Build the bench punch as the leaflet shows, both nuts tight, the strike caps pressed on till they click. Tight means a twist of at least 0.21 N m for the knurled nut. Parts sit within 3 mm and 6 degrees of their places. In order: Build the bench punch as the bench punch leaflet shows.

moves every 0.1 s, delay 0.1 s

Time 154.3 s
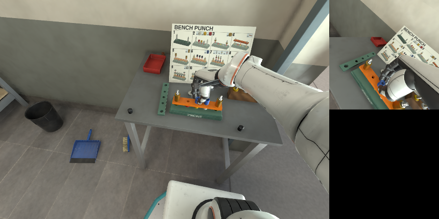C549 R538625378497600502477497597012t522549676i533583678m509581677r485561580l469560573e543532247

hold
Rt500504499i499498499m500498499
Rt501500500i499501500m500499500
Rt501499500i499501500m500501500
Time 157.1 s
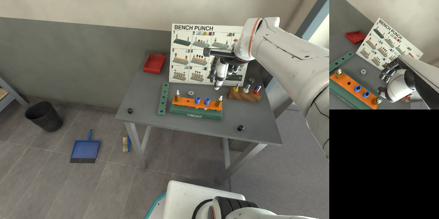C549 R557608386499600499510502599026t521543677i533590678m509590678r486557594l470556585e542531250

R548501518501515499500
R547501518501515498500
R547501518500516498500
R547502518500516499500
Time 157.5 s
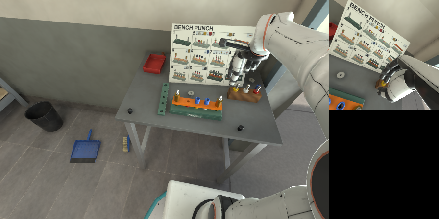C549 R577609394498600499532502595026t521543677i533590678m509590678r486557594l470556585e544530261

R548502517501515499500
R548502517501515498500
R548501517500515498500
R548501518500515498500
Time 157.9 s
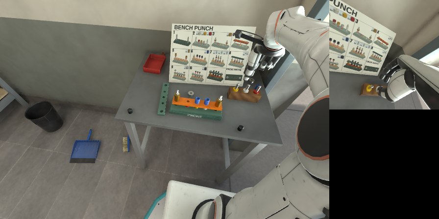C549 R597609402498600499553502585026t521543677i533590678m509590678r486557594l470556585e548531274

R547502518501515498500
R546506518501515498500
R543514518500512498500
R536526518500506499500
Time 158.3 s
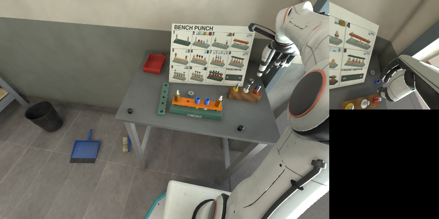C550 R617611410498600499570502571026t521543677i533590678m509590678r486557594l470556585e555535288

R526537514501502499500
R517544508
R508543504
R503538501
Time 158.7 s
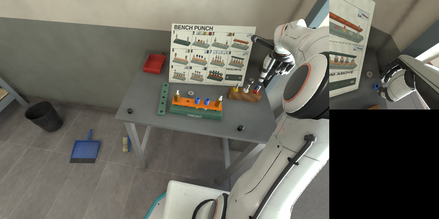C550 R627628416498600499572502569026t521543677i533590678m509590678r486557594l470556585e562541299

R501529499
R500519499
R500511499
hold
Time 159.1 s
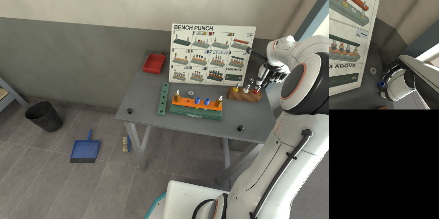C550 R627639416499600499572501569026t521543677i533590678m509590678r486557594l470556585e563543302

hold
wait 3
Rt500506500i500495500m500495500
hold
Rt500506500i500495500m500495500
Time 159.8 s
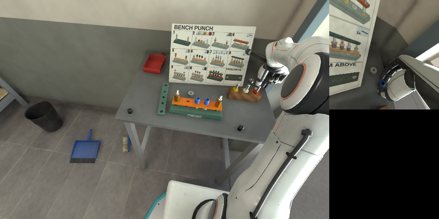C550 R627640416499600499572501569024t521544677i533589678m509589678r486557594l470556585e563543302

Rt500506500i500495500m500495500
Rt500501500i500495500m500495500
Rt500503499i500499499m500499499
Rt501507498i499498499m500499499r500500498l501500499
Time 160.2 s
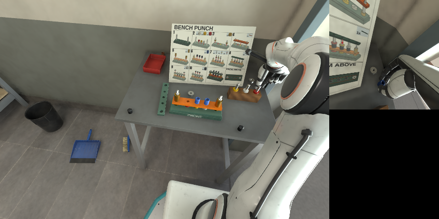C550 R627640416499600500572501569014t521549678i534584679m509583679r486557594l470556585e563543302

Rt501512496i499498498m500498498r500500496l501500496
Rt501512497i499495499m500496498r500500496
Rt501510497m500495498r500500496l501501496
Ri499493498r500500496l501501496
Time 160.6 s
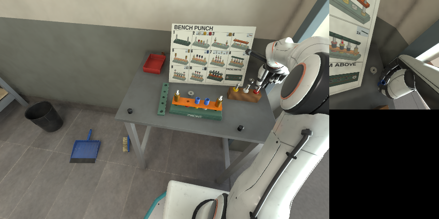C550 R627640416499600499572501569012t521551676i534585678m509584678r486557590l470556581e563543302

Rm499494498r500501496
Ri499494498r500501496l500501497
Rr500501496l500501497
hold
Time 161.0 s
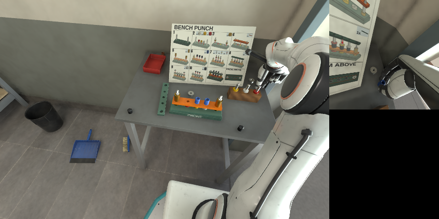C550 R627640416499600499572501569011t521551677i534583678m509583678r486557586l470557577e563543302

Rm500496498r500501496l500501497
hold
hold
Rr499502498l500501499
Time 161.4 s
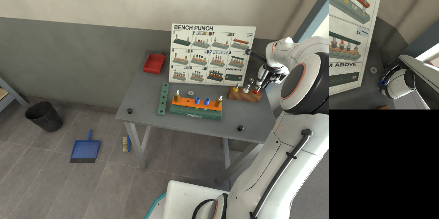C550 R627640416499600499572501569011t521551677i534584678m508583678r486558581l470558574e563543302

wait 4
R499499499
hold
hold
hold
R500487499
R499474499
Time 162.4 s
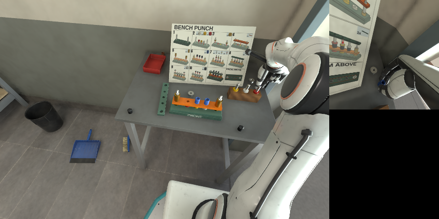C550 R627640416499600499572501569011t521551677i534584678m509583677r486560580l469560573e563543302

R498460499
R496454497
R490452493
R482455488
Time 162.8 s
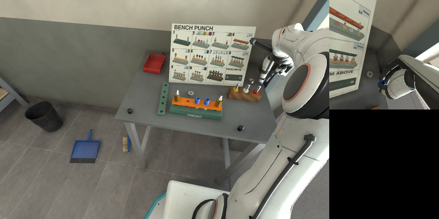C550 R626625416499600500572501569011t521551677i534584678m509583677r486560580l469560573e561540298

R473464486499496500500
R465473485499492500500
R459485484499488500500
R454494484499485501500
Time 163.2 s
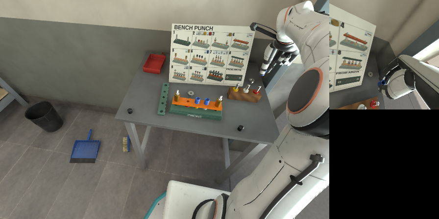C550 R614608409500600500567500574011t521551677i534584678m509583677r486560580l469560573e553534285

R452499485499484501500
R452499485500484501500
R453498485500483501500
R452498484500483501500
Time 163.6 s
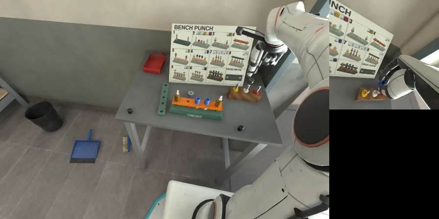C550 R596608404501600500550500587011t521551677i534584678m509583677r486560580l469560573e549532276

R452499484499483502500
R453500484499483502500t502510497i498494498m500497499r500502499
R453500485500484501500
R451500484500484501500
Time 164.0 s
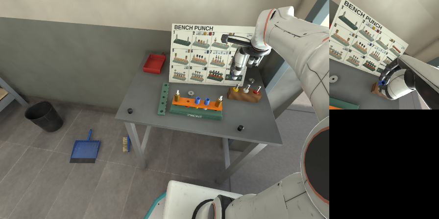C549 R573607397501600499524500597011t521551677i534584678m509583678r486561579l469560573e544530262

R451499484499483502500
R452499484499483502500
R453499485499483502500
R453499484499483502500
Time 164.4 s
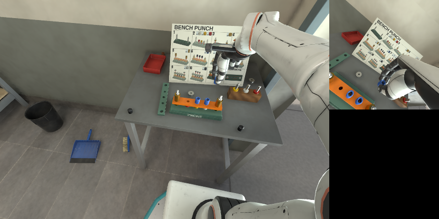C549 R555607391501600499503501600011t521551676i533584678m509583678r486561579l469560573e543531255

R454499484500483501500
R455502484500484501500
R463516485499489502500
R473530488499494502500
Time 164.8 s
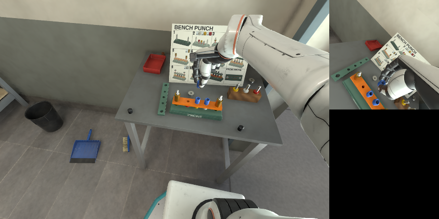C549 R535607384502600500478501597011t521551676i533584678m509583678r486561579l469560573e544531249

R485535492
R493531496500499502500
R498524498
R500516499
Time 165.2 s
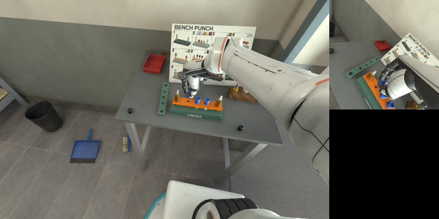C549 R527620381501600499472501596011t521551676i533584678m509583678r486561579l469560573e545531249

R501507499
hold
hold
hold
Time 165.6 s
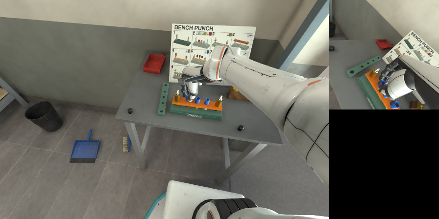C549 R527624380500600499472501596011t521551676i533584678m509583678r486561579l469560573e545531250

R500500500
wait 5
R502500500
hold
hold
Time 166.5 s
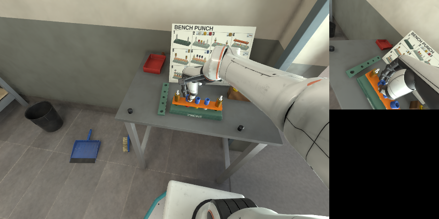C549 R527624381500600499472501596011t521551676i533584678m509583678r486561579l469560573e545531251

hold
R502500498501500501500
R503501497502500503500
R502501497
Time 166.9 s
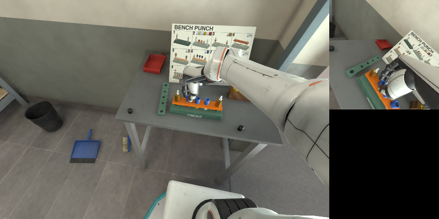C549 R527625380498600500472499596011t521551676i533584678m509583678r486561579l469560573e544531250

R501501499
R501501500
R501501500
hold
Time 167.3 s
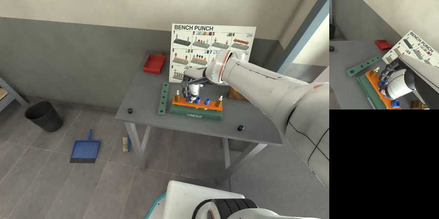C549 R527625380498600501472499596011t521551676i533584678m509583678r486561579l469560573e544531250

hold
Rt501509498i499493498
hold
hold
Rt501505499i499496499m500498500
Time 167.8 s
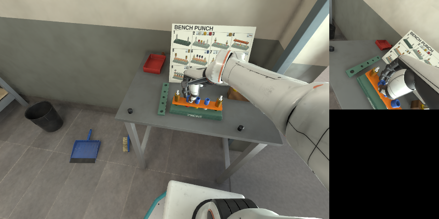C549 R527625380498600501472499596011t521551677i534584678m509583678r486561579l469560573e544531250

Rt500500499i499500500m500499500
Rt500499500i500501500m500501500
Rt500499500i500502500m500502500
Rt500498500i500502500m500503500
Rt500498500i500503500m500503500
Rt500491500i500508500m500508500r500498505l501497503
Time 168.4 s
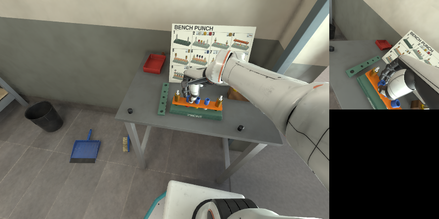C549 R527625380498600501472499596016t521549677i533586678m509585678r486561579l469560573e544531250

Rt501493500i500506500m500506500l500498504
Ri500503500r500497510l501497508
Rr500499506l500500505
Rr500500505l501499503
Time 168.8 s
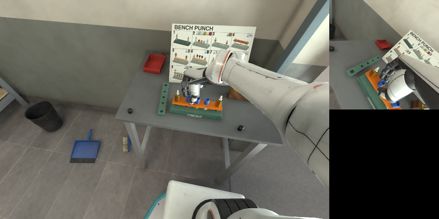C549 R527625380498600501472499596030t521541677i533592678m509592678r486559585l469557577e544531250

Rr500500503l500500502
Rr500500503l500500502
Rl500500502
Rr500499502l501500502
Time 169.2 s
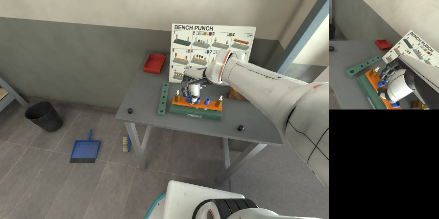C549 R527625380498600501472499596030t522541677i533592678m509592678r486558592l469556582e544531250

hold
Rl501499502
Rr500500501
hold
R501493499
R501482499
R503469500
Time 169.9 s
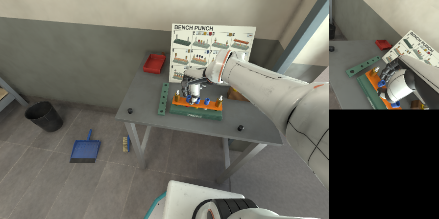C549 R527624380498600501472499596030t522541677i533592678m509592678r486557594l470555585e544531249

R508459502
R520464505500501500500
R536479509500503500500
R547492512499504499500
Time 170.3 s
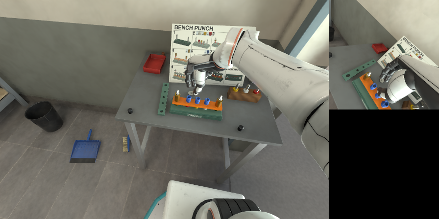C549 R534609382498600502473498596030t522541677i533592678m509592678r486557594l470555585e543532247

R550498513499504499500
R550499512499504499500
R550499512499504499500
R549498512500504499500
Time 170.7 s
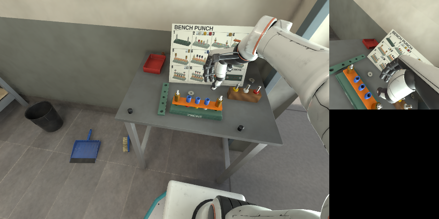C549 R552608387498600500478499598030t522541677i533592678m509592678r486557594l470555585e542531254

R550498512500504498500
R549497512500504498500
R549498513499504499500
R545498512500503499500
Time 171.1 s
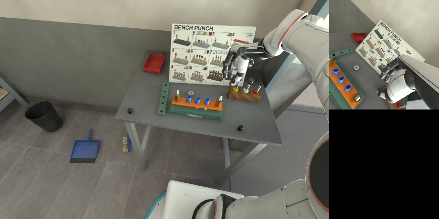C549 R573607392499600500484500599030t522541677i533592678m509592678r486557594l470555585e545531264

R538499509500503498500
R528499506
R518499504500502499500
R510499502
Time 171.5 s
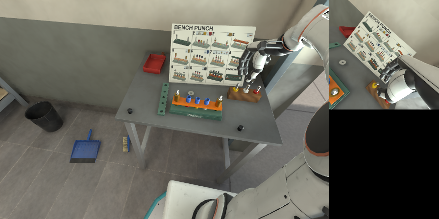C549 R590606397499600499488501599030t522541677i533592678m509592678r486557594l470555585e550531273

R504499500
hold
hold
hold
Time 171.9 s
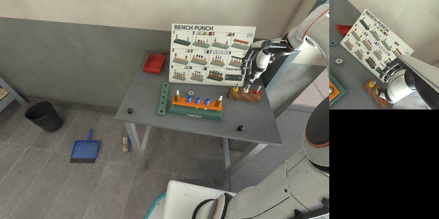C550 R593606398499600499489501599030t522541677i533592678m509592678r486557594l470555585e551532275

hold
hold
R499499499
hold
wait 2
